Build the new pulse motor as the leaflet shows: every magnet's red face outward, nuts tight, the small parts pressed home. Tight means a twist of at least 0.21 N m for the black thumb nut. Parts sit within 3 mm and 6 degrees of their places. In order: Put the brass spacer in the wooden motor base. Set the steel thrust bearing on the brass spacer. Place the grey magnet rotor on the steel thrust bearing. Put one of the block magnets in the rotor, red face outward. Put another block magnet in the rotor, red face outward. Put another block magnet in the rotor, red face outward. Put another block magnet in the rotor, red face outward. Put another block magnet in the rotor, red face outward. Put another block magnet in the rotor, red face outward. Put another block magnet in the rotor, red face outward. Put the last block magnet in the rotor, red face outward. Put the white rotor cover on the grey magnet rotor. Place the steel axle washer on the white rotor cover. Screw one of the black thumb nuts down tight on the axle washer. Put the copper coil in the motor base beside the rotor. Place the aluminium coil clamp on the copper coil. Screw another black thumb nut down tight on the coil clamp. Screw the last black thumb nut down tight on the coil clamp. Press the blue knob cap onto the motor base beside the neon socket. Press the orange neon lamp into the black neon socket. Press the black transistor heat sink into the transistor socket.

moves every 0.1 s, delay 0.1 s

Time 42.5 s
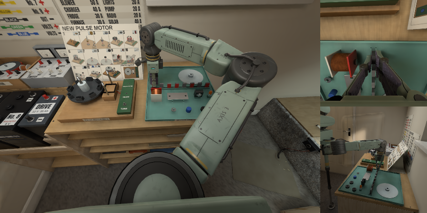C552 R492601371500600500497500600009e557544308 E497552

R494457498500498500500
R480457491500494500500
R464463484500489500500e479480506
R451471480499486499500e474492516
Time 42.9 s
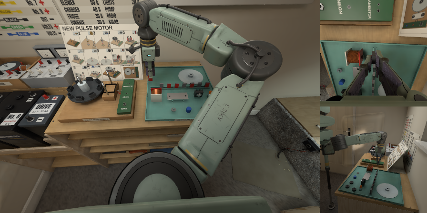C552 R486583368499600501491499600009e554538308 E497552

R446477479499484499500e471502522
R445480478500483500500e468498519
R447480476500483500500e467491514
R447479476500484501500e464490513
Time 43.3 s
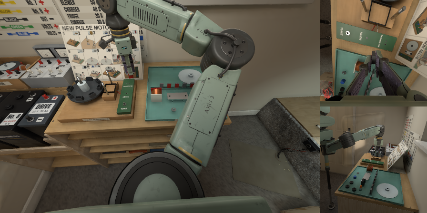C552 R463573358501600500467500594009e541534315 E497552

R446481478499484501500e460491513
R444487479499484500500e456493512
R444494479500484500500e455496511
R448509481500484501500e461504512
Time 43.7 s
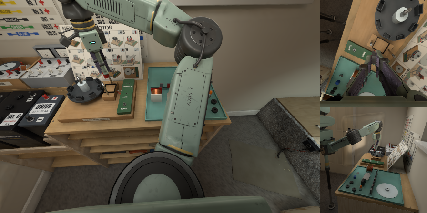C552 R439566349501600500445501583009e523530321 E497552

R456522485500485501500e469511512
R470527489500488501500e481512509
R482524492500491501500
R489517494500494501500
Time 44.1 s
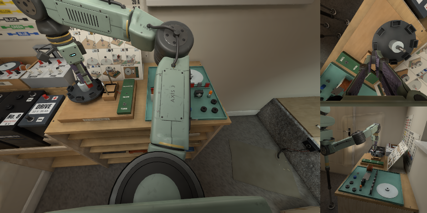C552 R422575342501600500429501570009e509533325 E497552

R493512497500496500500
R496507499
R498505499500499500500
hold
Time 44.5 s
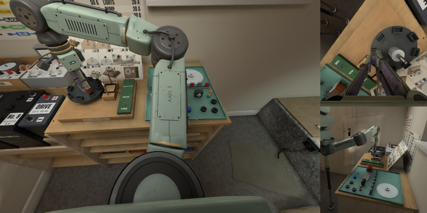C552 R419579341501600500425501566009e507536327 E497552

hold
hold
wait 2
R500503503
R501507505500499500500
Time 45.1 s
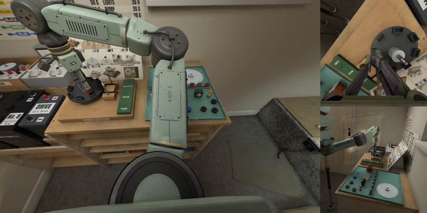C552 R419580341500600500425500566009e507537327 E497552

R501511504
R501513502
R500512501
R500510501
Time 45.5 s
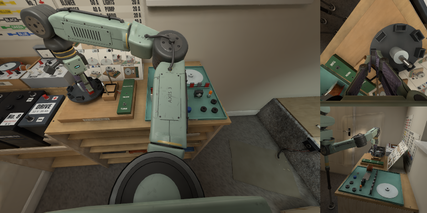C552 R420585343500600500424501566009e507539328 E497552

R500507501
R500505501501500501500
hold
hold
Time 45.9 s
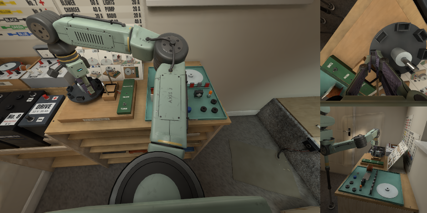C552 R420588343500600500424500565009e508541329 E497552

hold
R500500500500500500500
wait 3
R500501500500500500514
R500501500500500500512
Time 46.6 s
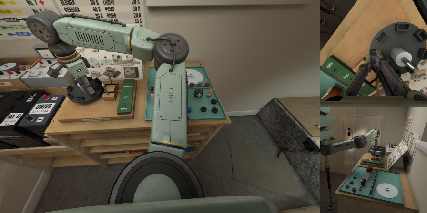C552 R420588343500600500424500565009e508541329 E497552

hold
hold
hold
hold
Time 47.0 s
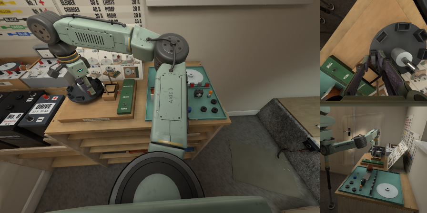C552 R420588343500600500424500565021e508541329 E497552

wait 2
R499492500
R499483500500501500500
R501471500
R507464502500502499500
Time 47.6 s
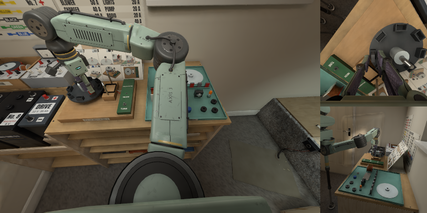C552 R420584343500600500425500566021e508540328 E497552

R523467508500507500500e515482490
R541477514500512500500
R554488518500515500500
R558499520500516500500
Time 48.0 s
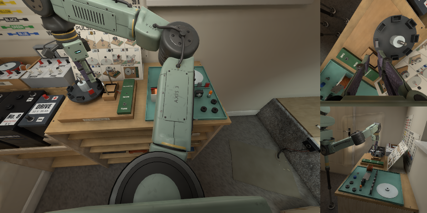C552 R430571346500600500432500573021e515533324 E497552

R559510520500517500500e548505487
R561518519499517499500e548507484
R560520518499516499500e545510483
R559520519500516499500e541512483
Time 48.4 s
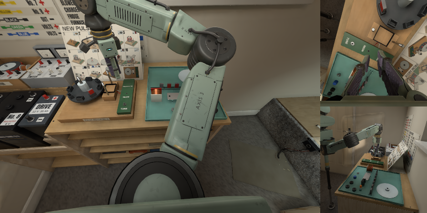C552 R455574354499600500452500588021e536535319 E497552

R559520520500517499500e538513482
R556521519500516500500e533512482
R554521518500516500500e530512482
R551520517500515499500e525510483
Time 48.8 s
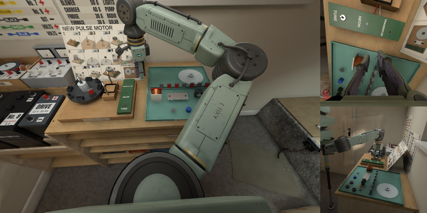C552 R481583363499600500475500597021e553541311 E497552

R540518514500511499500
R530515512500508500500
R519510509500506500500
R512505506501504499500
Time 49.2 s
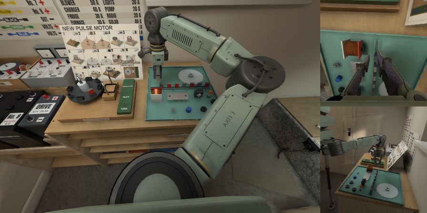C552 R499591369499600500493500600021e561546305 E497552

R507502504501502499500
R505502502500501500500
R503501501
hold
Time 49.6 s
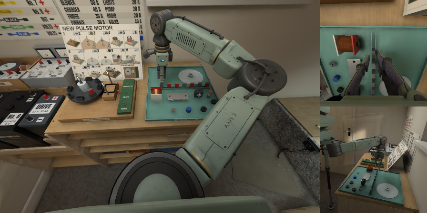C552 R503592371500600500497500600021e562547305 E497552

hold
hold
hold
R499505500
R497511500
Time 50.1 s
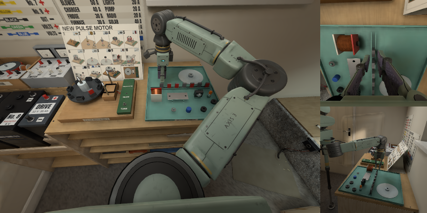C552 R503593371500600500497500600021e563547304 E497552

R498518500
R499521500e502506500
R500517500
R500513500
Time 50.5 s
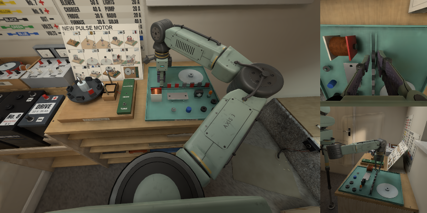C552 R503600371500600500497500600021e563550305 E497552

hold
R500502500
hold
R500500500500500500479
hold
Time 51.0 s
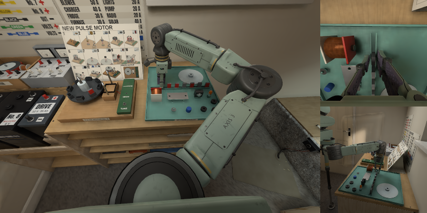C552 R503603371500600500497500600021e564551305 E497552

hold
hold
hold
hold
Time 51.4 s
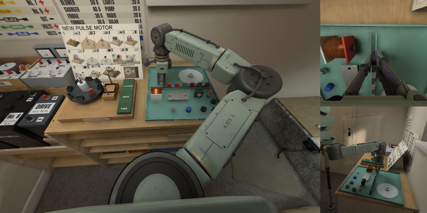C552 R503603371500600500497500600009e564551305 E497552

hold
hold
hold
hold
